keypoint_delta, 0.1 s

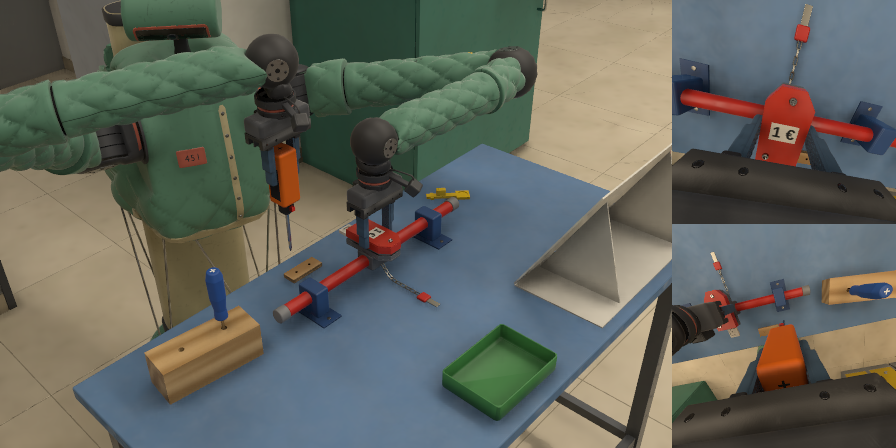R -125 670 1174, 0 100 1, -71 1 -70, 42. L 40 865 1252, 0 100 0, -71 -1 -70, 57. Base. Camera 959, -3 56 83, 100 5 0

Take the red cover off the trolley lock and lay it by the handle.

R500499501493500492507500506 L500489500508499507494499493 B500500500
